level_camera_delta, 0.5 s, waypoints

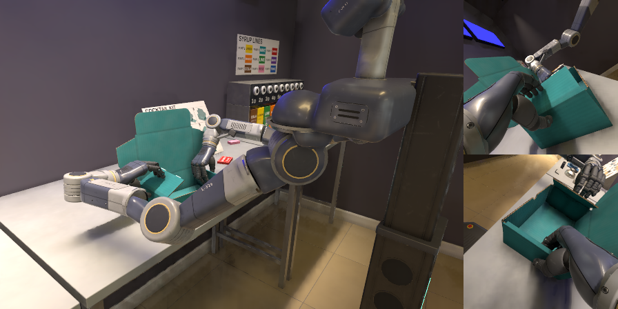R -68 451 1030, 21 97 -14, -57 1 -82, 3, tips 16 36 124, 21 55 126, 4 54 125, -12 51 121, -27 51 108. L -233 393 858, 42 70 58, -45 71 -54, 56, tips 15 -12 124, 21 -84 125, 3 -82 125, -12 -82 122, -27 -84 109. Base. Camera 1368, 1 31 95, 100 -4 0

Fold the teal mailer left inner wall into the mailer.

R500507500500500499497t497533484i499476488m500495498r500496498l500500500 L503510504483503513501t500501500i500501500m500500500r500500500l500500500 B500500500
